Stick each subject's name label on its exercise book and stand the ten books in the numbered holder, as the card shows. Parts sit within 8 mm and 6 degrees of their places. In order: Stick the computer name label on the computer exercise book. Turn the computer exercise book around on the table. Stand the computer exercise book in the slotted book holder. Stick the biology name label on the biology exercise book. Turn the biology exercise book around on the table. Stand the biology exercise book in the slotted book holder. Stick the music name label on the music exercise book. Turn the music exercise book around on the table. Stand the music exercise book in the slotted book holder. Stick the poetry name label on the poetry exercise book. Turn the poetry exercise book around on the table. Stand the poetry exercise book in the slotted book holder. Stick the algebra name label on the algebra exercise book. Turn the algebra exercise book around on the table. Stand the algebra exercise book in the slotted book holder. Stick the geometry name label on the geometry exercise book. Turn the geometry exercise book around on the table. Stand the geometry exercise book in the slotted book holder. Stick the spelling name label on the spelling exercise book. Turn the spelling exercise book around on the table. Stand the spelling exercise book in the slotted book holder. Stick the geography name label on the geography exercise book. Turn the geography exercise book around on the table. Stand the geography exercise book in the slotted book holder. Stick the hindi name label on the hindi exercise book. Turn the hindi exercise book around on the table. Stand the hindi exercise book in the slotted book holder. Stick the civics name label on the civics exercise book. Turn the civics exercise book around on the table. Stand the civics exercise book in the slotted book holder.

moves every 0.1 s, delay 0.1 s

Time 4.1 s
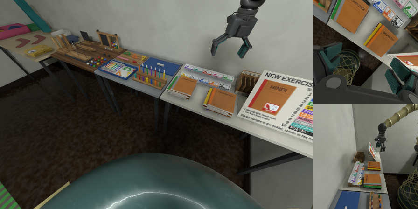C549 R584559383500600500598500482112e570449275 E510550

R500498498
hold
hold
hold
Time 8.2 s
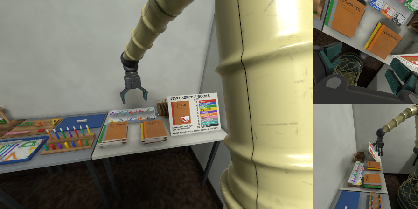C527 R468568400502600501594498535112e528459310 E471528

R486506509501514499500e498508517
R485507510501515499500e498509518
R485507511502515500500e498510518
R484507512502516500500e498511519
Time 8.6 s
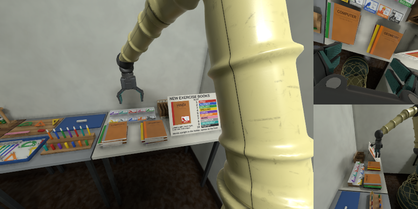C527 R462571405503600501599497515112e526462317 E471528

R483507513502518500500e498511520
R482508514502519501500e498512521
R482508514502520501500e499513521
R482507513503520502500e499514521
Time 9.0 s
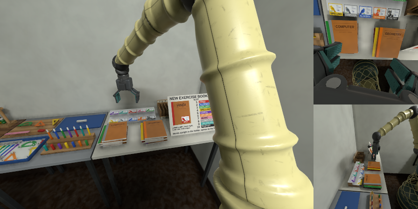C527 R455574410504600503599497488112e525468326 E471528

R482508514503520502500e499514521
R483508514503521502500e499515521
R483507515503522502500e499515521
R484507515502521503500e499516520
